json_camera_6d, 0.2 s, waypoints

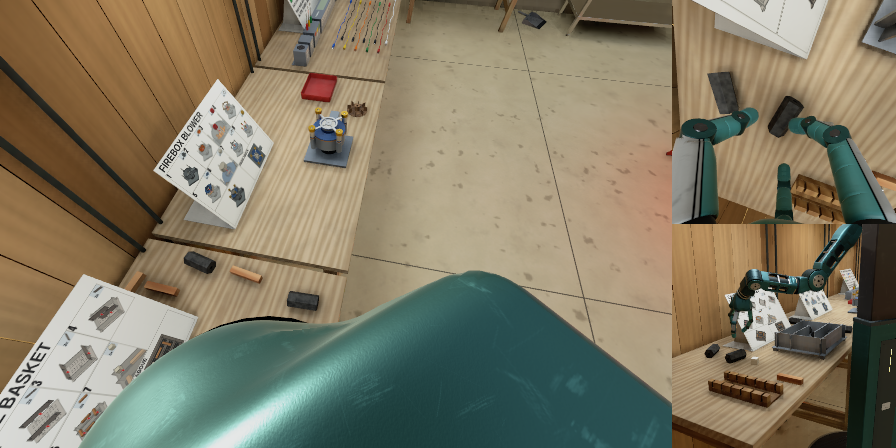R -494 630 453, -15 47 87, 90 42 -7, 67, tips 0 -43 152, 13 8 153, -58 33 153. Base. Camera 849, 0 -52 -86
{"arm": {"position": [-0.494, 0.630, 0.453], "rotation": [0.404, -0.775, 0.486, 0.903, 0.423, -0.075], "gripper": 0.067, "thumb": [0.000, -0.043, 0.152], "index": [0.013, 0.008, 0.153], "middle": [-0.058, 0.033, 0.153]}, "base": [0.000, 0.000, 0.000]}

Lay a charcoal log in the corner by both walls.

{"arm": {"position": [-0.520, 0.643, 0.446], "rotation": [0.404, -0.783, 0.473, 0.906, 0.416, -0.085], "gripper": 0.067, "thumb": [0.000, -0.043, 0.152], "index": [0.014, 0.008, 0.153], "middle": [-0.058, 0.033, 0.153]}, "base": [0.000, 0.000, 0.000]}
